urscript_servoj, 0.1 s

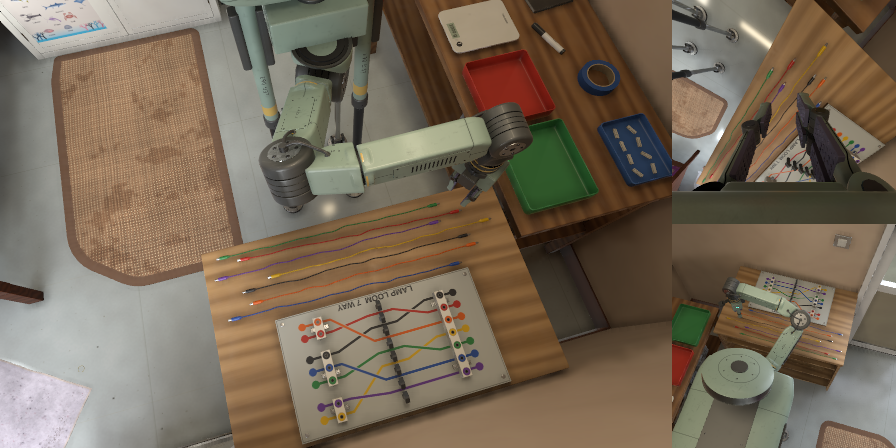R joints 29 114 -72 111 -61 97 -37, 574 223 199, -1 0 -100, 83 56 -1, 32. Torso joints 594. Base. Camera 851 -136 1038, -31 8 -95, 26 96 0
servoj([0.5102, 1.9846, -1.2648, 1.9348, -1.0679, 1.6889, -0.6514])
rq_move(187)
set_torso([0.594])
set_base([0.000, 0.000, 0.0000])

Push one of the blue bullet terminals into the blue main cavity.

servoj([0.5077, 1.9299, -1.2983, 1.9215, -1.1377, 1.6862, -0.5220])
set_torso([0.595])
